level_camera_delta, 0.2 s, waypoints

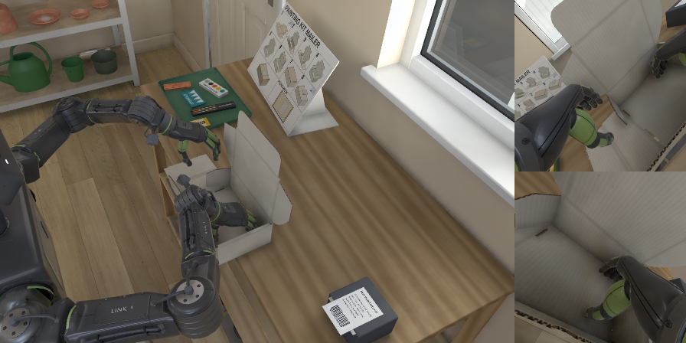R -49 1026 790, 1 100 1, 87 -1 49, 78, tips 15 1 124, 21 94 125, 4 93 125, -12 94 122, -27 95 107. L -138 941 984, 23 97 -4, -96 22 -16, 62, tips 15 -8 124, 21 -85 125, 4 -85 125, -12 -86 122, -28 -88 109. Base. Camera 1843, 2 71 70, 100 -2 0

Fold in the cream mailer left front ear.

R498514499499500502502t502501501i500500500m501506501r500499500l500500500 L491503513494480499501t500501500i500500500m500500500r500500499l500500500 B500500500
